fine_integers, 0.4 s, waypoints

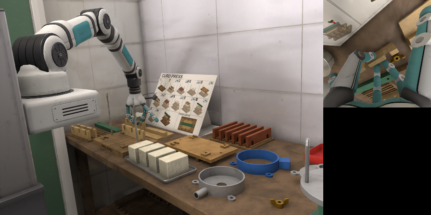R 635 359 45, 0 0 -100, -100 7 0, 19, tips 0 -18 146, 113 -36 129, 10 14 146, -10 14 146, -113 -37 129. Base. Camera -243 -822 423, 65 73 -21, 73 -68 -9
63542,35922,4493,-21424,22949,14,1897,0,-1759,14644,11301,-3640,12901,1038,1381,14641,-1021,1431,14626,-11291,-3667,12887,0,0,0

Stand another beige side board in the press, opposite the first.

63495,35907,4512,-21408,22943,9,1004,0,-1259,14644,11250,-3657,12955,738,981,14641,-821,1032,14626,-11296,-3674,12879,10,14,0
